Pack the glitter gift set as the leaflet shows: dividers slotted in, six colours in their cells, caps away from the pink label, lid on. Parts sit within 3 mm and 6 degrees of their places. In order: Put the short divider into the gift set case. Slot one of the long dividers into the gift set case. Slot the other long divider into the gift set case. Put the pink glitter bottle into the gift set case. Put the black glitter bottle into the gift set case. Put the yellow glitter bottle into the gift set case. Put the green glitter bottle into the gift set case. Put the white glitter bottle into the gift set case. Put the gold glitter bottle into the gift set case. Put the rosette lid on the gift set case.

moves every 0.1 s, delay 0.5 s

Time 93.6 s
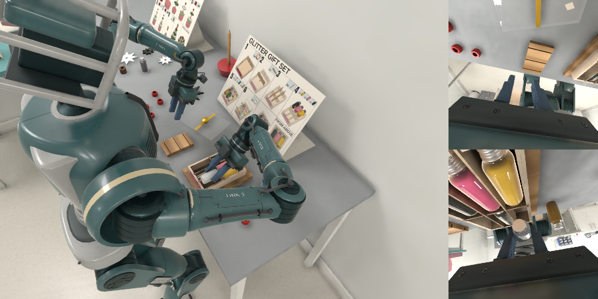C551 R488700385434565462551502414029e532647332 L455688440464591479550500414035e410627489

R500502500
R500505500
R500506500
R500506500
R499506500
R499505500
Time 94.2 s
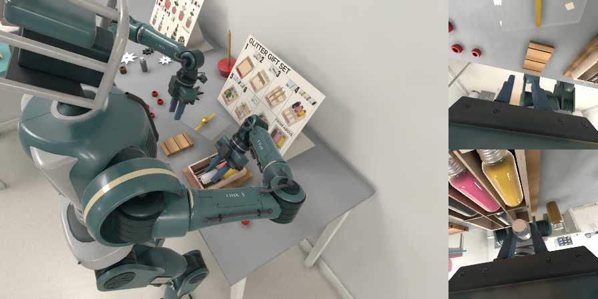C551 R488701385434565462551502414029e532647332 L455688440464591479550500414035e410627489

R500504500
R500503500
R500502500
hold
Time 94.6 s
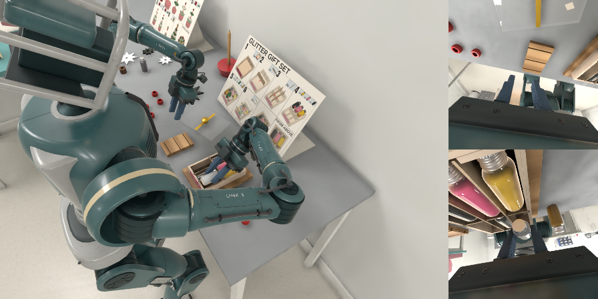C551 R488703385434565462551502414029e532648332 L455688440464591479550500414035e410627489

hold
hold
R500500500500500500515
R500500500500500500506
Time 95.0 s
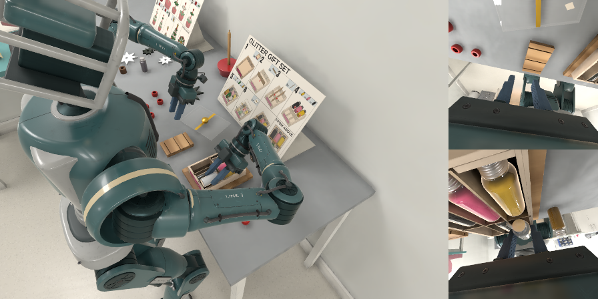C551 R487705384434565462551502414029e531649332 L455688440464591479550500414035e410627489

hold
hold
hold
hold
R502494498 L502500495499502498521
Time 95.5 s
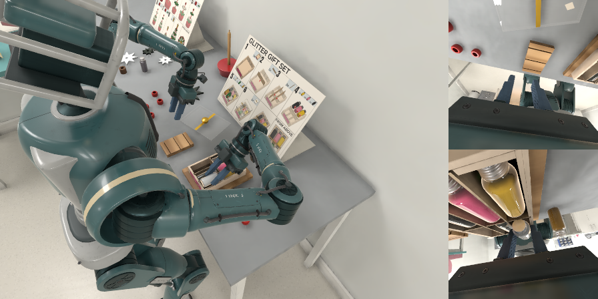C551 R487705384434565462551502414031e531649332 L455688440464591479550500414035e410627489

R504488495501500498500 L504501490498505496500
R508484487502500496500 L506502485498508493500
R514482477504500494500 L508503482498511490500
R521482468505500491500 L509503479498512489500
R527483462506500489500 L510503476497513489500
R528484459507499489500e505475448 L511504476496513488500
